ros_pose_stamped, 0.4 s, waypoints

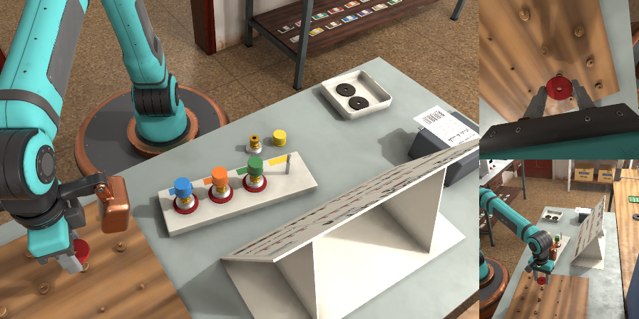R 465 -595 75, 0 0 -100, -80 59 0, 49. Camera 866 -693 664, -36 54 -76, 83 55 -1
pose: {position: {x: 0.4647, y: -0.5951, z: 0.0750}, orientation: {x: -0.451, y: 0.893, z: 0.001, w: 0.000}}
gripper: {position: 0.0488}

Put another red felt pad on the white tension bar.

pose: {position: {x: 0.5096, y: -0.5152, z: 0.1158}, orientation: {x: -0.451, y: 0.893, z: 0.001, w: 0.000}}
gripper: {position: 0.0390}
